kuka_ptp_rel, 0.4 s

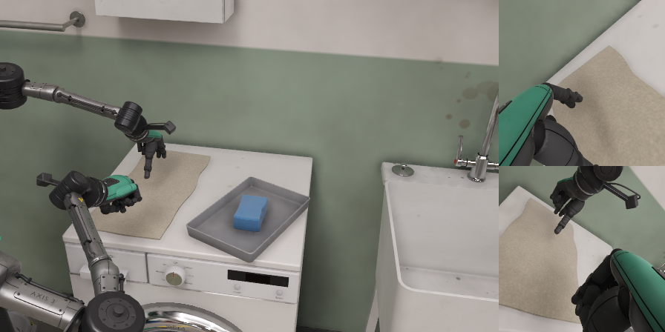R joints 66 45 -67 137 25 -73 58, 446 -3 94, 30 16 -94, 83 44 34, 0, tips 21 44 80, 18 45 124, 6 44 74, -10 40 66, -23 39 60. L joints 110 35 -107 88 60 -85 100, 625 197 68, 2 2 -100, -73 -69 -2, 96, tips 15 12 123, 24 -106 124, 6 -106 125, -10 -40 66, -21 -39 60. Torso joints 212. Camera 83 -991 788, 52 70 -49, 81 -58 3

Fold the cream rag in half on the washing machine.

R: PTP_REL {A1 -0.52, A2 21.43, A3 10.04, A4 1.01, A5 25.53, A6 14.55, A7 -14.18}
L: PTP_REL {A1 -0.02, A2 0.09, A3 -0.01, A4 0.05, A5 -0.02, A6 0.06, A7 -0.01}
